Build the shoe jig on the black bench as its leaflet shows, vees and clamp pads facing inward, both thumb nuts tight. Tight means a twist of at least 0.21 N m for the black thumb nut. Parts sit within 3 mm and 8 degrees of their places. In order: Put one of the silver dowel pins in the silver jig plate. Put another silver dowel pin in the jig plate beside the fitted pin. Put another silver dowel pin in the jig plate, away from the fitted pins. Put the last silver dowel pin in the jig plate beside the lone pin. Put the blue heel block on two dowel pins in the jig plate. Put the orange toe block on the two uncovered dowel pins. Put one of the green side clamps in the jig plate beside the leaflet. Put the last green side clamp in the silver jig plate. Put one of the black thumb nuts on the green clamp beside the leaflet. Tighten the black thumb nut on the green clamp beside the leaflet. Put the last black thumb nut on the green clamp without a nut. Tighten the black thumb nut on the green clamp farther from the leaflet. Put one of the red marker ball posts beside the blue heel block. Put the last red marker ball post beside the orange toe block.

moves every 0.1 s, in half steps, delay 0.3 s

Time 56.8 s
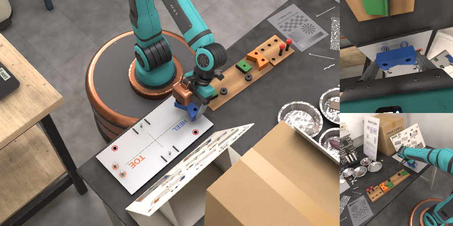C559 R501870472466589469568501427092

R499510501
R499512501
R500512503
R500512503
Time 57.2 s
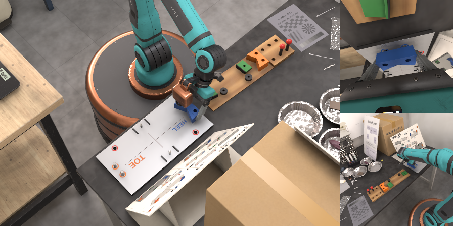C559 R501873472466589469568500427092

R500510503
hold
hold
R499500501501500499500
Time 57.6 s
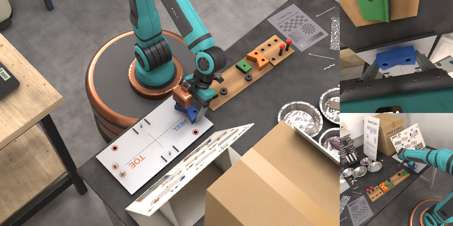C559 R501875472466589469568500427092

hold
hold
hold
R499498501500500500500
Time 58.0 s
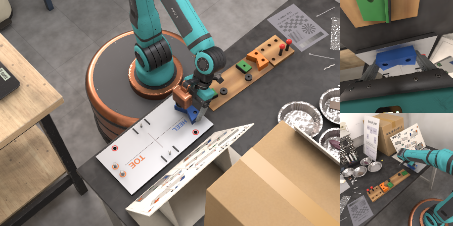C559 R501876472467589469568500427092

hold
hold
hold
R499498501500500500518
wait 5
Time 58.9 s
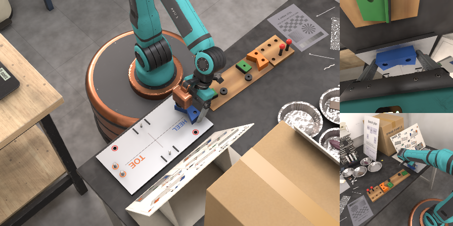C559 R501876472467589469568500427110

R499486501
R500472500
R501454501500498500500
R506442505500492500500
R516444515500476500500
R529452522499462501500
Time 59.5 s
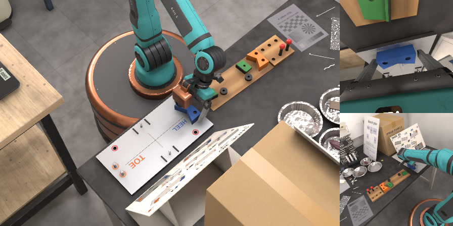C559 R501874472467589469568500427110

R542462529499446501500
R551468536498436501500
R558474540497428500500
R560478542497426499486
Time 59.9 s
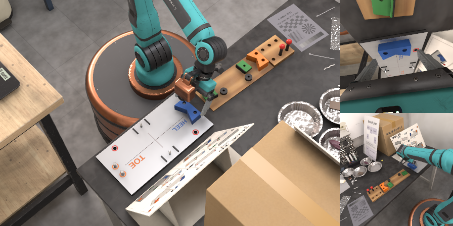C559 R503865474470589465577500436110

R562482543497426499500
R561486544498426499500
R561486546498424498500
R561488546498424496500
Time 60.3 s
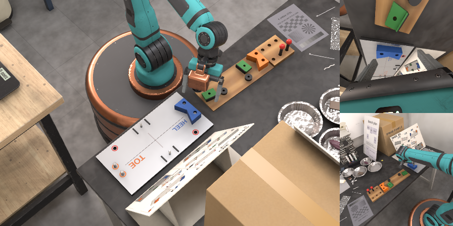C559 R513860480486588455596501472106

R562488547498424496500
R561492549497424495500
R562492551497424497500
R561494552497424497500
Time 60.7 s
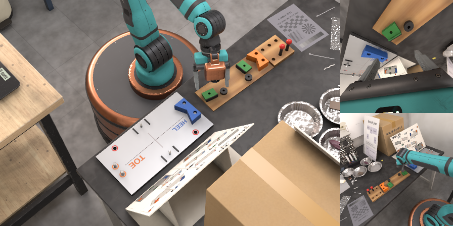C559 R524858488507587452599501517096

R561494551499426497500
R561496552500426497500
R560498553500424494500
R559500555500424494500
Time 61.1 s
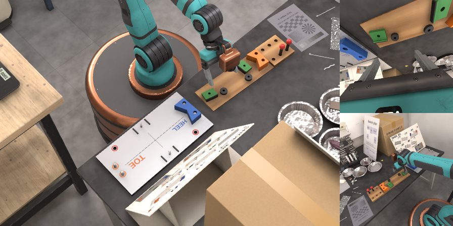C559 R535857497529587459581501559096

R557500555501424494500
R557500556500424496500
R558502557500424496500
R556504558501424496500
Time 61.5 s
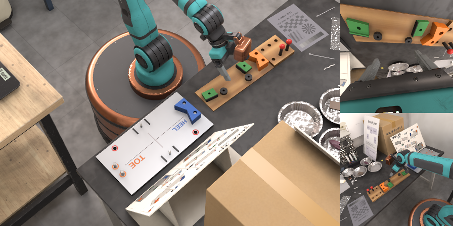C559 R546857506545586476546500589096

R557508559501424496500
R553510557502426496500
R551514555504428496500
R546518553505432497500
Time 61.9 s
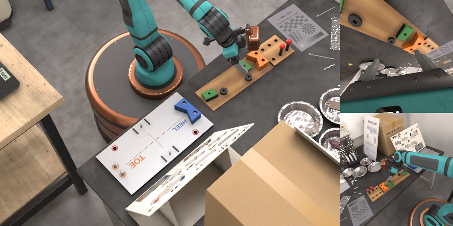C559 R556857516553585498502501600096

R540524547503442497500
R531528538503454499500
R520530525503472499500
R511528512
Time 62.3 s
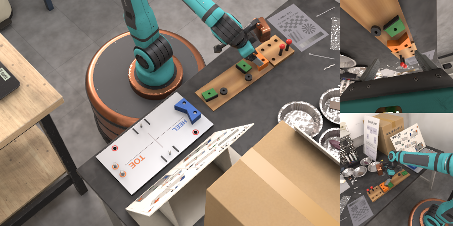C559 R565860525550584522459500591096

R503518507
hold
hold
hold
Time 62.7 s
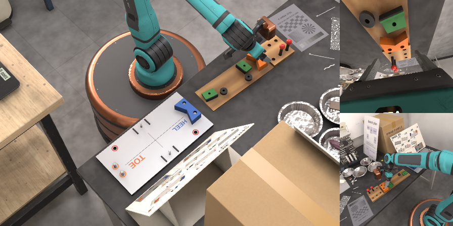C559 R570865530545583532441500581096

hold
hold
hold
R498500499
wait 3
R502518504
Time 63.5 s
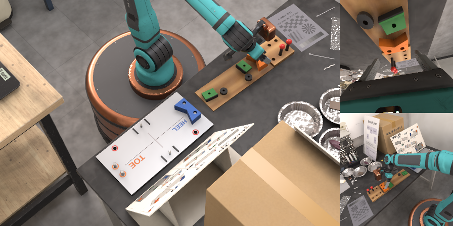C559 R570866530545583533441500581096

R504538508
R506552509
R504552508
R504540505
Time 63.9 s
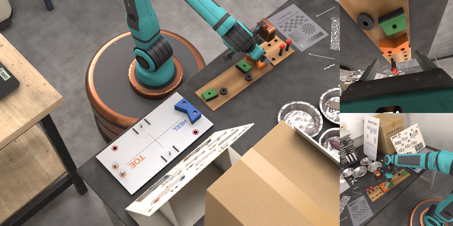C559 R570868530545583533441500581096

R502528504
hold
R499504502
hold
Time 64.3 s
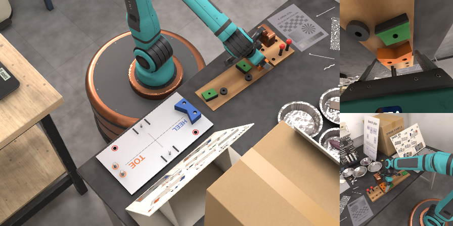C559 R571877532545583533441500581096

R499498502500500500460
R500498500500500500460
R500498500500500500460
R499498502498500499460
R499498502498500499490
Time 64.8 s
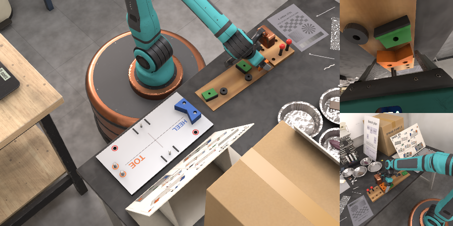C559 R571878532545583533441500581096

R499498502500500500490
R500498500500500500490
hold
R497498500
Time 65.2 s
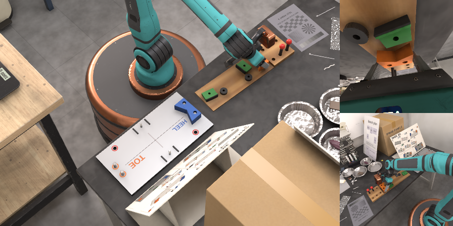C559 R571878532545583533441500581076

hold
hold
hold
R499484502
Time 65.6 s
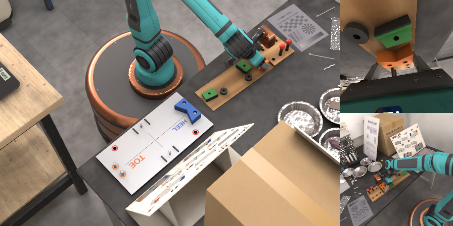C559 R571878532545583533441500581076

R498470499
R488452489500506500500
R475444477500516500500
R455444456500532500500
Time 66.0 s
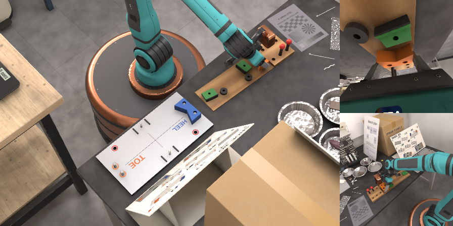C559 R571877532545583533441500581076

R438446439500546500500
R418454418500558500500
R405458405499568502500
R395466396497574501500
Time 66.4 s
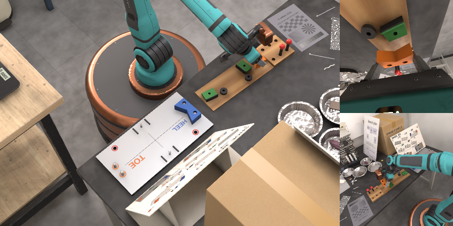C559 R566868526548583527451500587076

R391470393498576501500
R387476393498578502500
R387478391498578502500
R384482390498578502500
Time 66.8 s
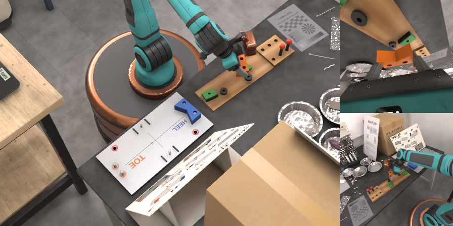C559 R550861510555583507490499599076

R383484390498578502500
R381486391499580503500
R381488393499580503500
R379490393498580501500
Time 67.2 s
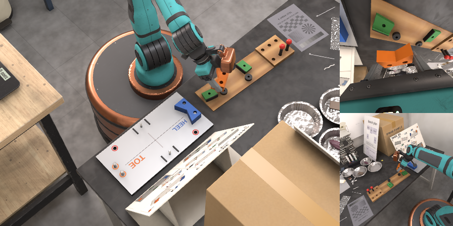C559 R530857491552583481536499593076

R379492394497578502500
R378494393497578503500
R378496394498578503500
R376498396499578502500
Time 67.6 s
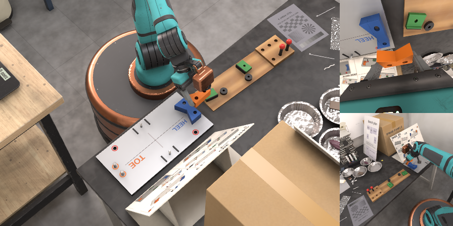C559 R510855472538583460575498566076

R375500398499578502500
R375500400499578504500
R377504402499580504500
R377506402500580504500
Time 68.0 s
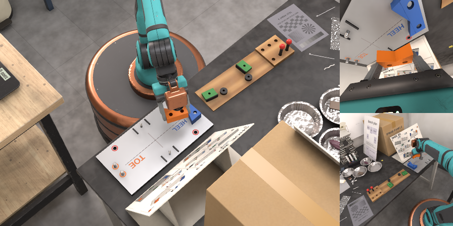C559 R489855453515584447597498525076

R378510403498578502500
R380514408498576502500
R388518414499572502500
R399522423499564503500
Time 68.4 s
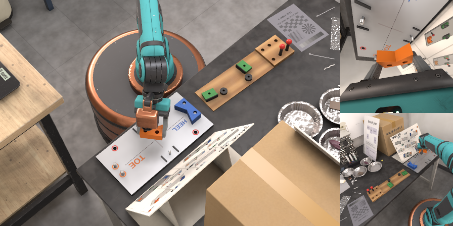C559 R467856436489584447598499478076

R414528435499556503500
R434534453499542503500
R455540467500530503500
R475538482
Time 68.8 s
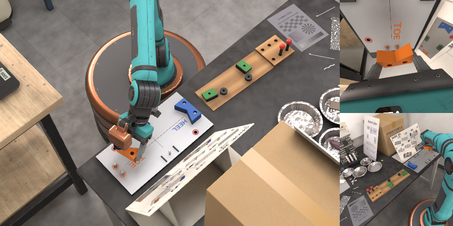C559 R448860421468584456580499440076

R490534493500508500500
R497520500500502500500
hold
hold
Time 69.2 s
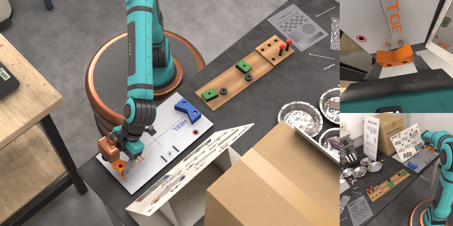C559 R440867415460584462569500427076

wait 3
R500496503
hold
hold
R499496504
hold
R499500504
R499504504
R500510503
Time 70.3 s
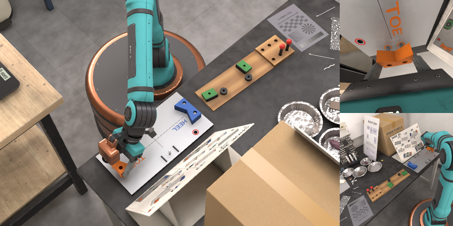C559 R440869415460584463568500427076

R500510503
R500512503
R500510503
R499512504
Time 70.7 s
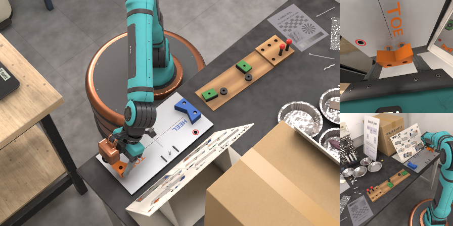C559 R440870416460584463568500427076

R499512501
R499512501
R499510501
R500510503
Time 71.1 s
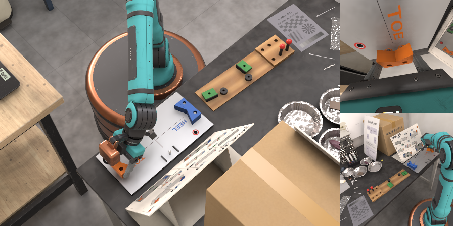C559 R440872416460584463568500427076

R500508503
hold
hold
R500500503500500500520
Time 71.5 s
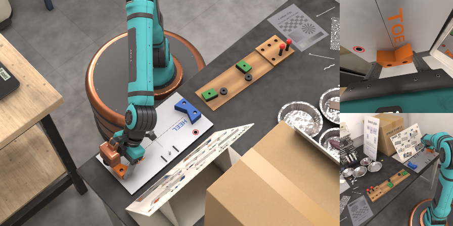C559 R440875416460584463568500427076

hold
hold
hold
R499496501
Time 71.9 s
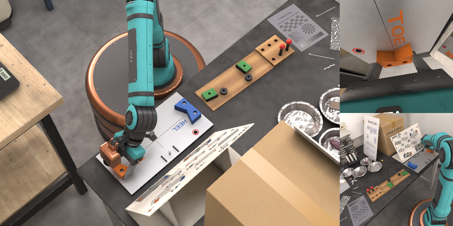C559 R440875416460583462568500427080

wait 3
R500482503
R500468503
R503448508500498500500
R512436517500496500500
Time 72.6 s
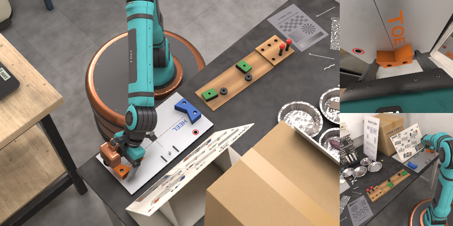C559 R440876416460584463568500427096

R535436536500486500500
R557444557500478500500
R577456576500468500500
R587466588500464500460
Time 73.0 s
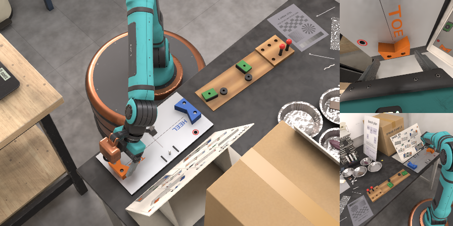C559 R442867417460584462570500428096

R593472592499462498460
R596478595499460498465
R597482596501460497500
R597486596502460499500
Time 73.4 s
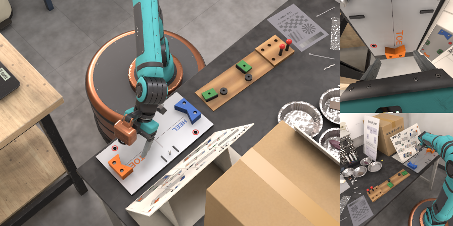C559 R455860430468583455582501442078

R599488596502460499500
R600490596502460499500
R601492598501460497500
R599492596501460498500
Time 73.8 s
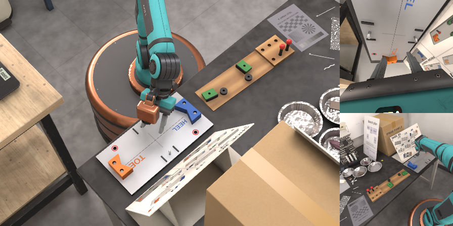C559 R472857446479583449593501464054

R598496597502460498500
R599496597502460498500
R601500598502460498500
R600500598500460498500
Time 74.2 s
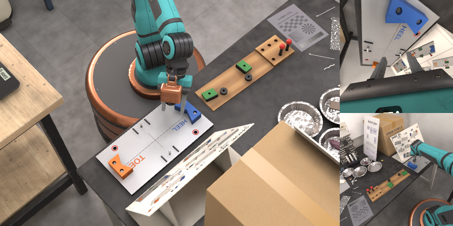C559 R490855463492583445599501487054

R601502598502460498500
R601502598502460498500
R600504598502460498500
R601508599502458498500
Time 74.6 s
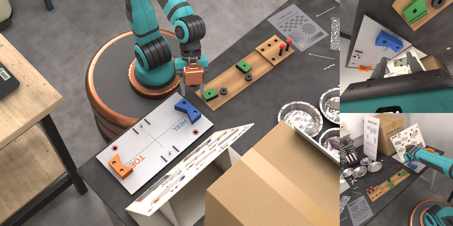C559 R507855480505583445599501511054

R600510598502458499500
R600512598503460499500
R600514596503460497500
R597518594504462497500
